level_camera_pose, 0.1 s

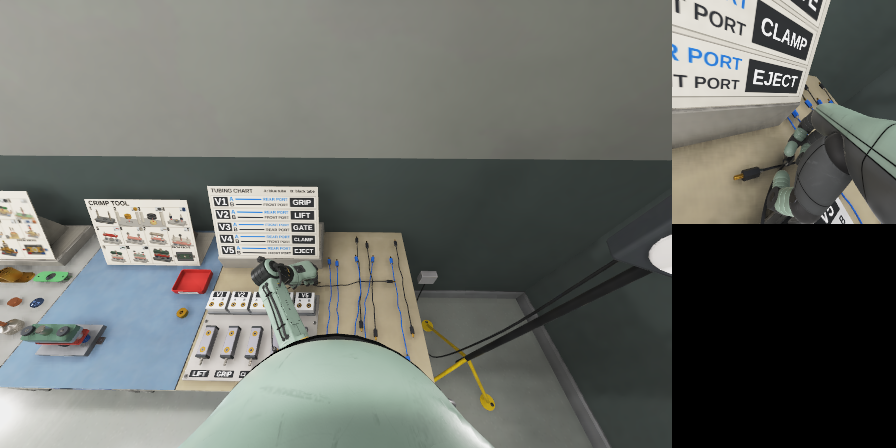R -129 866 443, 0 100 0, 81 0 59, 13, tips 22 34 128, 23 79 131, 8 52 89, -13 48 80. Base. Head 0 49. Camera 903, 0 75 66, 100 0 0
R468716361500600500581500559013t500500500i500500500m500500500r500500500 B500500500 E500500

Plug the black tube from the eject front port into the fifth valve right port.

R467717361500600501581500559013t500499500
